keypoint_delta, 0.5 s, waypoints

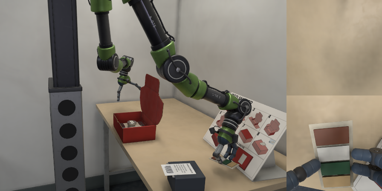R 345 501 921, -1 100 -1, 76 1 65, 42, tips 0 -28 129, 12 32 131, -12 32 130. L -86 406 1672, 37 93 5, -87 36 -35, 126, tips 0 90 136, 12 -89 137, -12 -89 137. Base. Camera 553, 0 24 97, 100 -2 0

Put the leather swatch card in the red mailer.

R460449503572503524534483518t500505498i500497499m500497500 L500500500t500500500i500501500m500500500 B500500500
